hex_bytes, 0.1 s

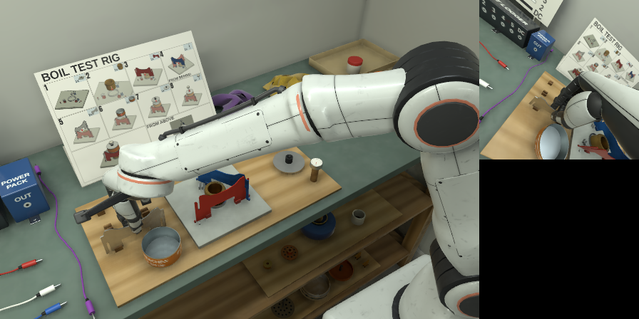R -232 694 545, 1 100 0, -54 0 84, 0, tips 22 54 177, 34 75 179, 9 75 178, -14 57 94, -30 55 85. Base. Camera 1629, 0 68 73, 100 0 0

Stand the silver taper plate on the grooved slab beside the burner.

8087FE7EF800800800FFF80D83F7E98017D97E77F47D87E88018007D57FD7FA7D3800800800
